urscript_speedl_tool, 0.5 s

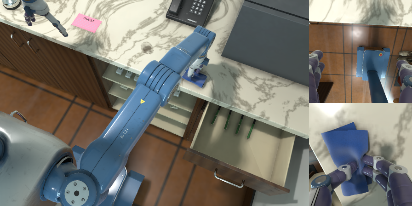R 176 974 566, 2 100 1, 58 -2 81, 8, tips 0 -14 146, 12 12 147, -12 12 147. L -402 786 649, 0 100 0, 92 0 -40, 126, tips 0 75 145, 12 -74 147, -12 -74 147. Camera 1208, 0 92 39, 100 0 0

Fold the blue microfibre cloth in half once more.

speedl(in_tool([0.001, 0.001, 0.001, 0.00, 0.00, 0.00]), a=5) # right
rq_move(255) # right
set_thumb([0.000, 0.001, -0.001]) # right
set_index([0.000, -0.015, -0.001]) # right
set_middle([0.000, -0.016, -0.002]) # right
speedl(in_tool([0.000, 0.000, 0.000, 0.00, 0.00, 0.00]), a=5) # left
rq_move(0) # left
set_thumb([0.000, 0.000, 0.000]) # left
set_index([0.000, 0.000, 0.000]) # left
set_middle([0.000, 0.000, 0.000]) # left
